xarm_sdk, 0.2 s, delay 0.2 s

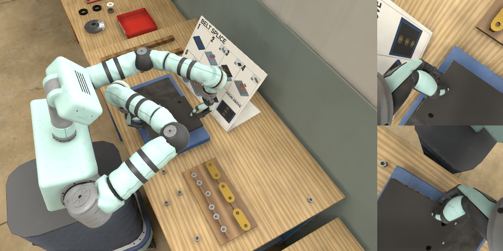R 347 87 934, 76 -13 -64, -63 10 -77, 12, tips 13 27 104, 17 52 105, 3 51 105. L 541 52 933, -78 4 -63, -63 2 78, 12, tips 13 -25 104, 18 -49 105, 4 -50 106. Base. Camera 269 -575 1887, 20 52 -83, 93 -36 0
right.set_servo_cartesian([347.4, 87.3, 933.6, -129.5, -0.5, -99.4])
right.set_gripper_position(126)
right.move_thumb(12.5, 27.0, 103.7)
right.move_index(17.1, 51.6, 104.8)
right.move_middle(2.8, 51.5, 104.9)
left.set_servo_cartesian([540.5, 51.9, 932.7, 128.9, 0.7, -92.3])
left.set_gripper_position(125)
left.move_thumb(12.8, -25.1, 103.9)
left.move_index(17.6, -49.3, 105.1)
left.move_middle(3.7, -49.8, 105.8)
base.move(0.0, 0.0, 0.0)

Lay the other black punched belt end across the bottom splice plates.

right.set_servo_cartesian([344.9, 84.4, 921.8, -129.8, -0.5, -99.3])
right.set_gripper_position(0)
right.move_thumb(14.3, 38.4, 100.6)
right.move_index(16.7, 42.7, 101.4)
right.move_middle(3.2, 45.4, 102.1)
left.set_servo_cartesian([540.0, 50.0, 920.4, 129.3, 0.5, -91.9])
left.set_gripper_position(0)
left.move_thumb(14.0, -39.4, 99.3)
left.move_index(16.6, -37.8, 101.1)
left.move_middle(3.8, -47.0, 104.6)
base.move(0.0, -0.3, 0.0)
